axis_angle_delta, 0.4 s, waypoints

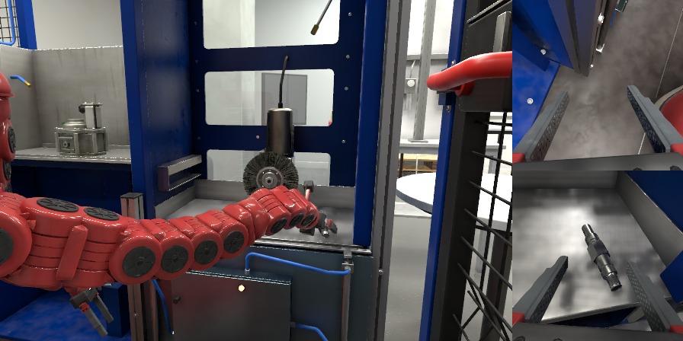R 896 -10 584, 74 45 -49, 52 -85 -1, 80. L 341 346 255, 40 -27 -88, -33 -93 14, 80. Camera 242 -698 929, 52 83 -18, 85 -53 0

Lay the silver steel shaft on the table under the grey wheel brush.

right position: 0.8 0.5 -1.4; rotation: -0.37 -0.63 -0.68 0.6
left position: 0.0 0.0 0.0
